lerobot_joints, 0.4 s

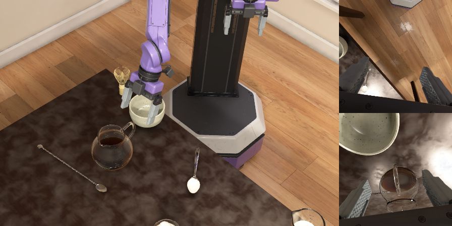R joints 127 7 2 73 -17 -46 65, 667 -337 133, 29 -24 -93, 63 78 0, 94. L joints 150 -7 39 75 14 -92 68, 488 -21 328, 0 0 -100, 0 100 0, 94. Torso joints 680. Camera 1863 -295 1398, -69 3 -73, 0 100 5
{"right_j1.pos": 127.2, "right_j2.pos": 7.3, "right_j3.pos": 1.9, "right_j4.pos": 72.6, "right_j5.pos": -17.0, "right_j6.pos": -45.5, "right_j7.pos": 65.2, "right_grip.pos": 100, "left_j1.pos": 150.1, "left_j2.pos": -7.3, "left_j3.pos": 39.1, "left_j4.pos": 75.0, "left_j5.pos": 14.0, "left_j6.pos": -92.4, "left_j7.pos": 68.3, "left_grip.pos": 100, "t1.pos": 680.2}

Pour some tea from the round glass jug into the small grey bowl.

{"right_j1.pos": 125.6, "right_j2.pos": 7.4, "right_j3.pos": 1.8, "right_j4.pos": 71.4, "right_j5.pos": -17.1, "right_j6.pos": -44.9, "right_j7.pos": 65.1, "right_grip.pos": 60, "left_j1.pos": 150.1, "left_j2.pos": -7.3, "left_j3.pos": 39.1, "left_j4.pos": 75.0, "left_j5.pos": 14.0, "left_j6.pos": -92.5, "left_j7.pos": 68.3, "left_grip.pos": 100, "t1.pos": 680.1}
